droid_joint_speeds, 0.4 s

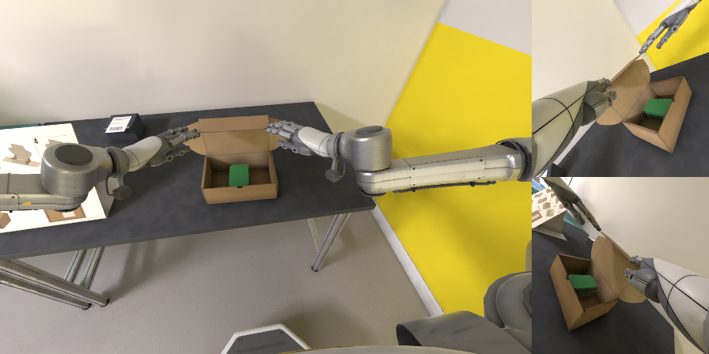R joints 58 77 -82 135 3 -36 82, 565 -155 1031, 32 23 -92, 75 53 40, 40, tips 30 104 102, 29 155 104, 5 166 110, -19 156 105. L joints 82 80 -110 125 -23 -19 113, 579 169 1032, 30 -25 -92, -70 60 -40, 37, tips 31 -105 101, 29 -154 105, 5 -163 114, -19 -155 108. Torso joints 757. Base. Camera 134 -12 1453, 66 -10 -75, -15 -99 0

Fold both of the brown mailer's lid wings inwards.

[-0.14, 0.16, 0.02, -0.17, 0.01, 0.05, 0.10, 0.62, 0.000, 0.000, 0.000, 0.000, 0.000, 0.000, 0.000, 0.000, 0.000, 0.000, 0.000, 0.000, -0.06, 0.08, -0.07, -0.19, 0.16, 0.01, -0.02, 0.64, 0.000, 0.000, 0.000, 0.000, 0.000, 0.000, 0.000, 0.000, 0.000, 0.000, -0.003, 0.000, 0.001, 0.000, 0.000, 0.000]
